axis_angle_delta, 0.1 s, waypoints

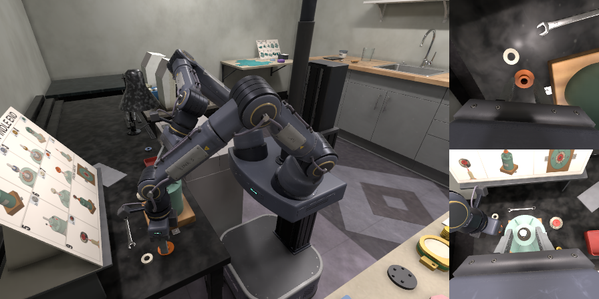R 498 -2 961, 55 0 -84, 1 -100 0, 48. L 546 131 788, 0 0 -100, -35 -94 0, 38. Base. Camera 609 622 1366, -41 -77 -49, -88 48 0

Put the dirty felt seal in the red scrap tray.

right position: 0.0 0.0 -1.5; rotation: 0.74 0.59 0.32 0.1
left position: 0.0 0.0 0.1; rotation: 0.64 0.14 0.75 0.5
base: 0.0 -0.1 0.0
